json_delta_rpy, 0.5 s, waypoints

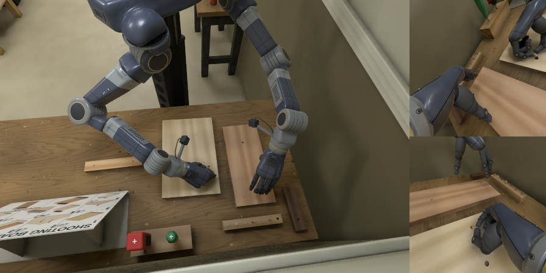R 391 -285 16, -4 54 -84, 100 8 0, 0, tips 18 36 106, 19 54 108, 6 44 72, -10 40 63, -21 40 56. L 554 -196 86, 0 1 -100, -29 96 0, 96, tips 15 12 123, 21 -106 124, 4 -106 125, -13 -107 122, -28 -104 102. Base. Camera 546 -508 819, -29 36 -89, 75 66 2

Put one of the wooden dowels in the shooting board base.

{"right": {"position": {"x": -1.3, "y": 0.1, "z": 6.2}, "rotation": {"roll": 0.1, "pitch": 0.0, "yaw": 0.0}, "grip": 0.01, "thumb": {"thumb_x": 0.0, "thumb_y": 2.0, "thumb_z": -1.0}, "index": {"index_x": -0.2, "index_y": -1.9, "index_z": -1.1}, "middle": {"middle_x": 0.0, "middle_y": 0.1, "middle_z": -3.9}, "ring": {"ring_x": 0.0, "ring_y": 1.0, "ring_z": -3.3}, "little": {"little_x": -0.2, "little_y": 1.1, "little_z": -2.4}}, "left": {"position": {"x": 0.3, "y": 0.7, "z": 0.2}}, "base": {"forward": 0.2, "left": 0.1, "turn_left": 0.0}}
